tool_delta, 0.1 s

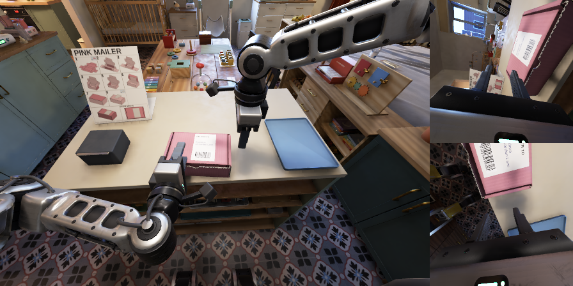R 76 318 304, 0 100 0, 5 0 100, 50. L -89 332 253, 4 21 98, -1 98 -21, 40. Base. Camera 477, 0 75 66, 100 0 0

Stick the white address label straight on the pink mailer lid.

R485502498500499500500 L500500501500500500500 B500500500
